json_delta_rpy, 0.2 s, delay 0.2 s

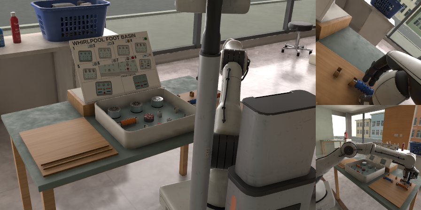R 781 -325 28, 3 1 -100, 98 19 3, 33, tips 21 40 177, 34 94 178, 9 94 178, -14 57 94, -30 55 85. Base. Camera -795 582 754, 84 -34 -42, -36 -93 2

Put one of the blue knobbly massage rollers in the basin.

{"arm": {"grip": 0.05, "thumb": {"thumb_x": 0.9, "thumb_y": 0.1, "thumb_z": -2.3}, "index": {"index_x": -0.6, "index_y": 4.7, "index_z": -1.3}, "middle": {"middle_x": 0.1, "middle_y": 5.6, "middle_z": -1.3}, "ring": {"ring_x": 0.1, "ring_y": -0.3, "ring_z": -2.8}, "little": {"little_x": -0.4, "little_y": 1.1, "little_z": -3.1}}}
